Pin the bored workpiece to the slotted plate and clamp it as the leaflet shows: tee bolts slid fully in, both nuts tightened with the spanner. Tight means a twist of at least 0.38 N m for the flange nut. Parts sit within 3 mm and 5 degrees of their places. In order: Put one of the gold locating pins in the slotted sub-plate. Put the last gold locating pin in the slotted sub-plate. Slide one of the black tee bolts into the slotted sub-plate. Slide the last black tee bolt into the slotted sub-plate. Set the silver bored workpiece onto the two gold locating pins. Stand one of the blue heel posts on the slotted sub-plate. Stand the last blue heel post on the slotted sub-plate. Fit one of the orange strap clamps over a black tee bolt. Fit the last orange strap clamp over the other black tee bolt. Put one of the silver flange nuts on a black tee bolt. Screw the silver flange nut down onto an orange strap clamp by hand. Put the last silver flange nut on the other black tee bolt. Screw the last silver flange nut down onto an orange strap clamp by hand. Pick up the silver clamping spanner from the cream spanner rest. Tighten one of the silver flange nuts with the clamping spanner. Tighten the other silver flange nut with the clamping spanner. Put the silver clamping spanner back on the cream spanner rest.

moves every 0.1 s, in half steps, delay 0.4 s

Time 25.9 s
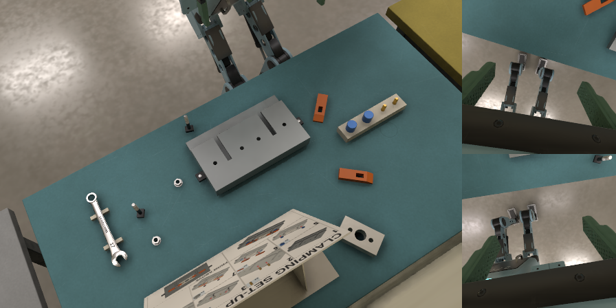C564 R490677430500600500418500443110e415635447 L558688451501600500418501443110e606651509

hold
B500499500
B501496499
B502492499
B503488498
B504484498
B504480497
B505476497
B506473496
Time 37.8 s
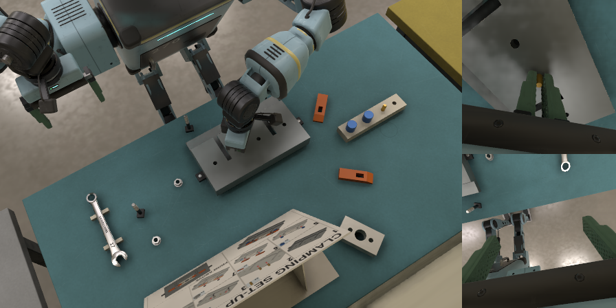C564 R408677365500600500413500450110e341645395 L494739371500600500473500404009e546676429

L500474500
L512462502
L533460508
L564466517e540478536
L595474527
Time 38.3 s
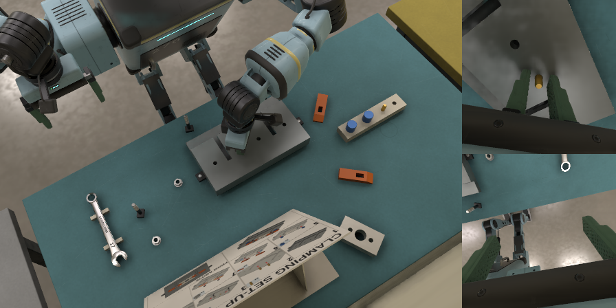C564 R408677365500600500413500450110e341645395 L494739371500600500473500404024e546676429

L616484532500500500506
L624490533
L624496533
L622498532e556508568
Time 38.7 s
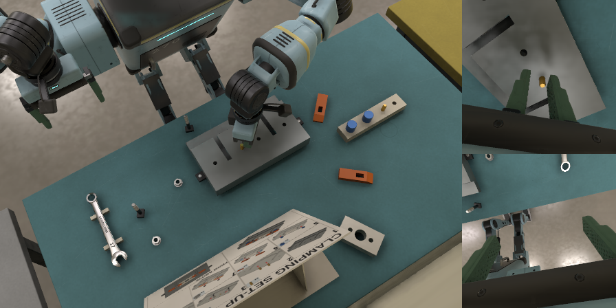C564 R408677365500600500413500450110e341645395 L501731373500600500473500404024e550672433

L624500533e548504567
L624498533
L624500533
L622502532
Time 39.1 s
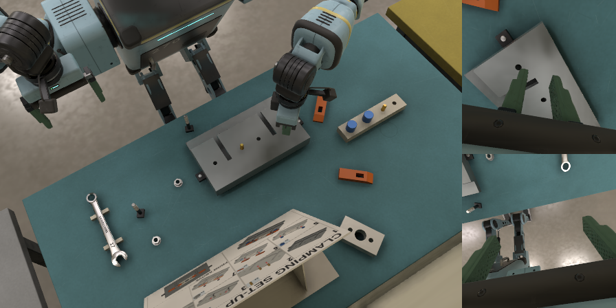C564 R408677365500600500413500450110e341645395 L527728380500600500473500404030e565673448

L622504532
L623506531e520512544
L617512530e516512538
L605518528e512514530
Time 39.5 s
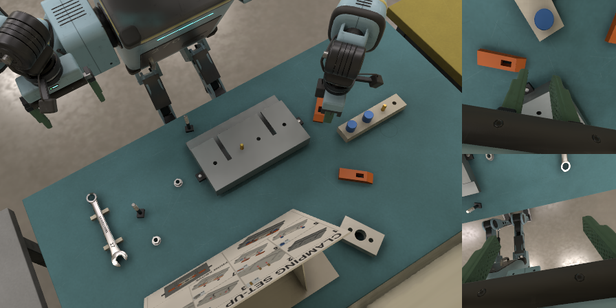C564 R408677365500600500413500450110e341645395 L554728387500600500473500404030e575675462

L580526521
L541530511
L514524503
hold
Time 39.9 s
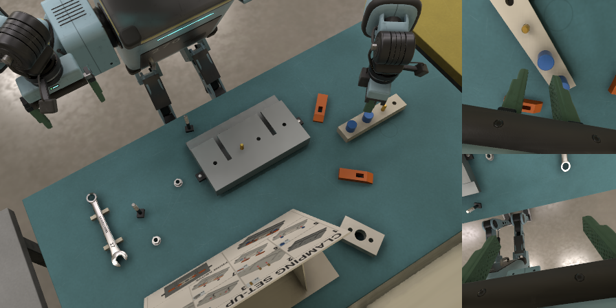C564 R408677365500600500413500450110e341645395 L580729394500600500473500404030e580679472

L500502500
hold
hold
L500512500
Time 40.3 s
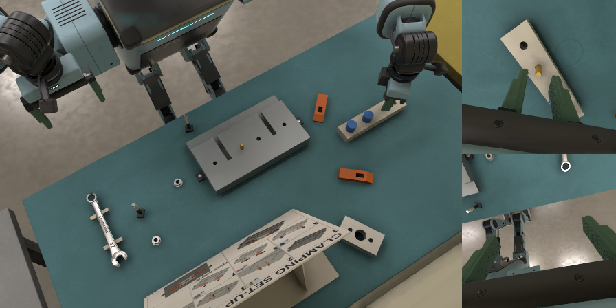C564 R408677365500600500413500450110e341645395 L591735397500600500473500404030e581682474

L500524500
L499528502500498500500
L498524499
L498516499
hold
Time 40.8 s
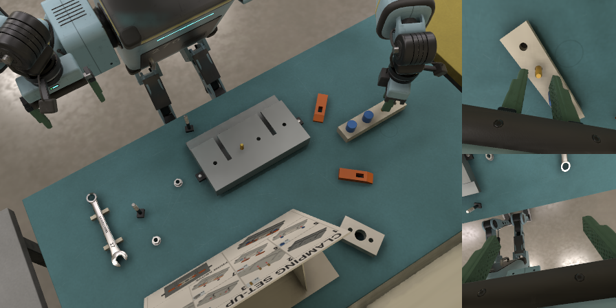C564 R408677365500600500413500450110e341645395 L591736397500600500473500404030e581682475

hold
L500498500498500499478
hold
hold
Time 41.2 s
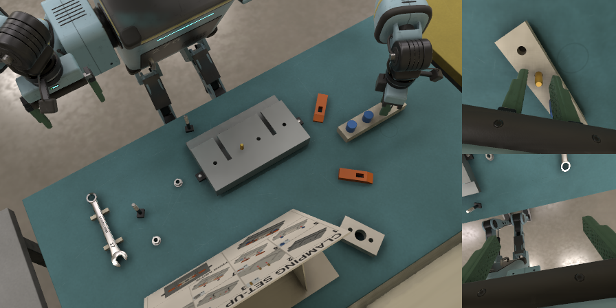C564 R408677365500600500413500450110e341645395 L591741398500600500474500403030e582684475

hold
hold
hold
L500482500
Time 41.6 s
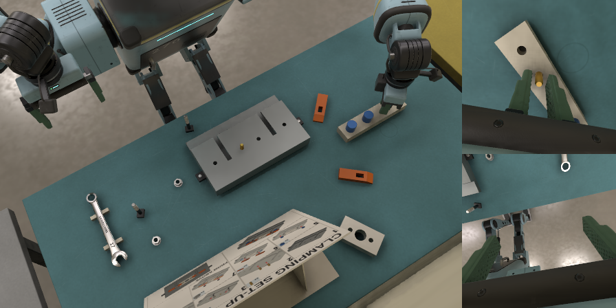C564 R408677365500600500413500450110e341645395 L591741398501600500474500403013e582684475

L498462499
L482436496
L460424492
L422438482e485460482
L392464475
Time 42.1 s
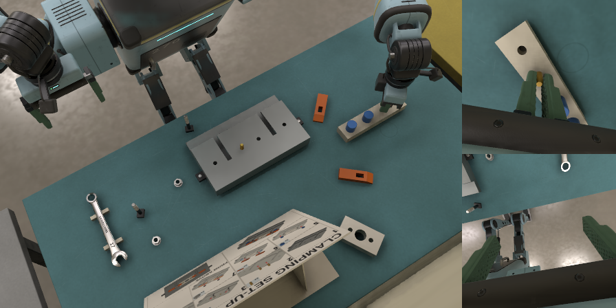C564 R408677365500600500413500450110e341645395 L591740398501600500474500403009e582684475

L376484471
L372496472502500501500
L370500471
L371500469e467480445
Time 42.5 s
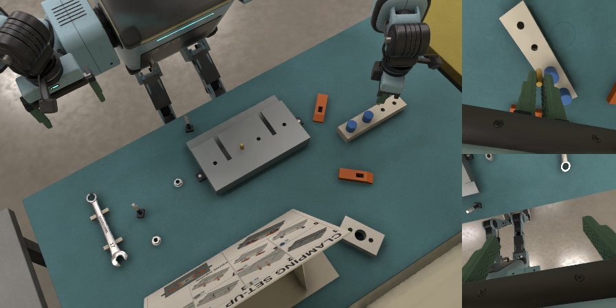C564 R408677365500600500413500450110e341645395 L582726395501600499474499403009e580677473

L370500471e460478440
L372500472e456482439
L372500472e450486434
L373502470e442488432
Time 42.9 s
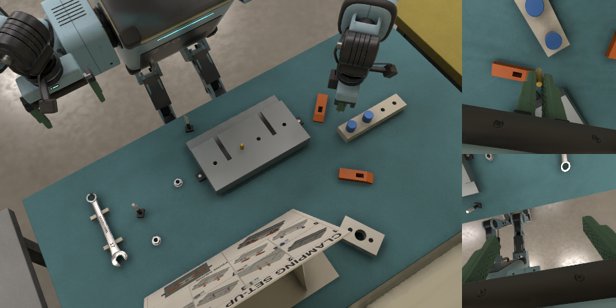C564 R408677365500600500413500450110e341645395 L555724389501600500474500403009e575674464

L380512473e441494435
L398524477
L437534485
L475532493
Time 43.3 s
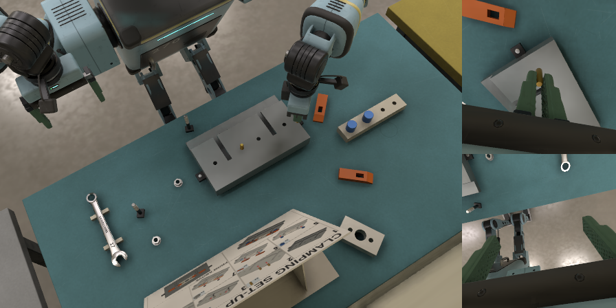C564 R408677365500600500413500450110e341645395 L527724383501600500474500403009e566670450

L496522499
L500508500
hold
hold
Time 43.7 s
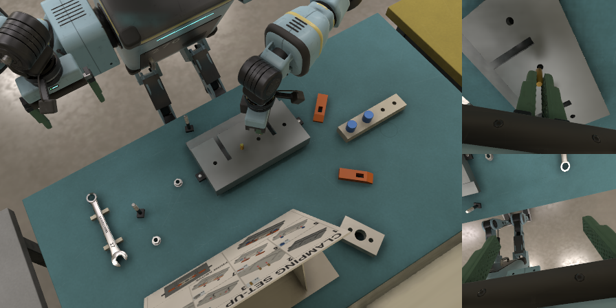C564 R408677365500600500413500450110e341645395 L506729378501600500474501403009e555670438

L503506499
L503514499
L500516500
L500516500
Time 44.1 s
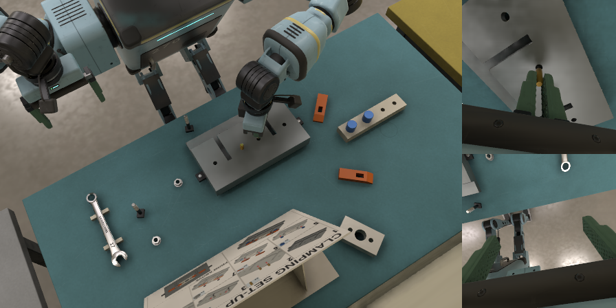C564 R408677365500600500413500450110e341645395 L505732377501600500474500403009e555671437

L500518500
L500518500
L500518500
L500518500
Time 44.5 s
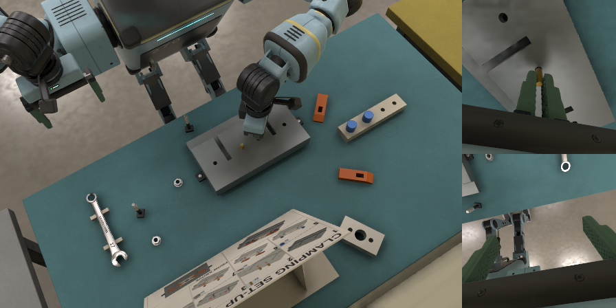C564 R408677365500600500413500450110e341645395 L505734377501600500474500403009e555673437

hold
L500504500
hold
hold
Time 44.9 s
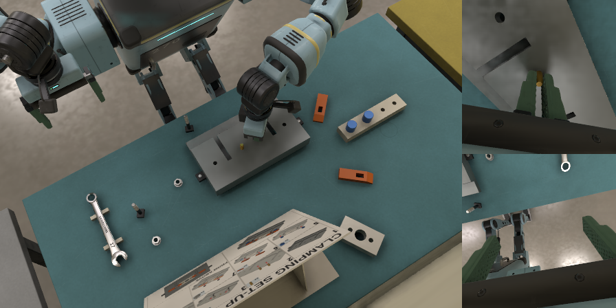C564 R408677365500600500413500450110e341645395 L505738377501600500474500403009e555674436

L500502500500500500515
hold
L500502500
hold
L500490500
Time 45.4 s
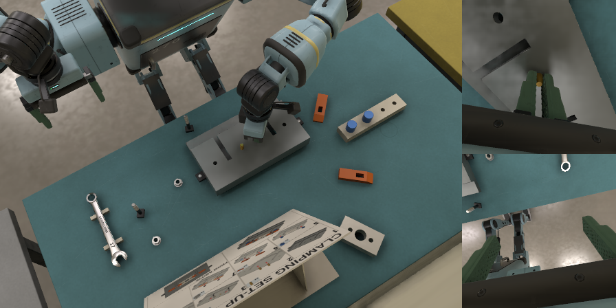C564 R408677365500600500413500450110e341645395 L505739377501600500474500403011e555675436

L500472500
L507444505e500468513
L519416513e505454525
R500500500 L541406528
L567418548
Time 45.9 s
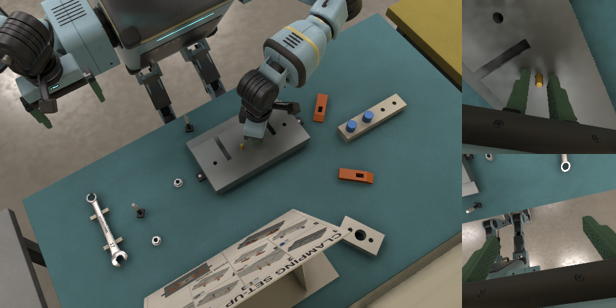C564 R408677365500600500413500450110e341645395 L505738377501600500474500403024e555675436

L590444563
L600464571e565496590
L605480573e562502598
L606492576e557512600
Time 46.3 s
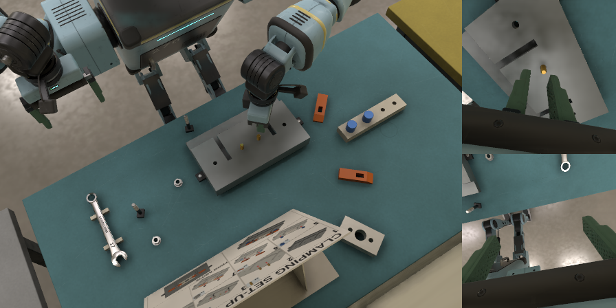C564 R408677365500600500413500450110e341645395 L510722380501600500474500403024e557667442

L606498576
L607500574
L607502574
L604506575e526528597
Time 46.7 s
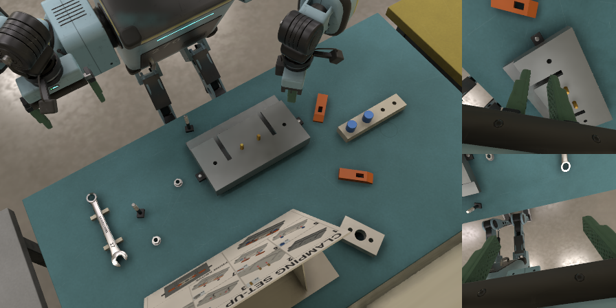C564 R408677365500600500413500450110e341645395 L530713395501600499474499403024e571665461

L603510572
L598516568
L580524555
L549526535
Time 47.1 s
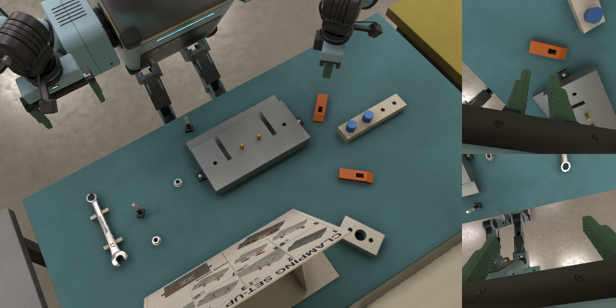C564 R408677365500600500413500450110e341645395 L553713412500600500474500403024e581672483

L520520514
L505512504
L500504500
hold
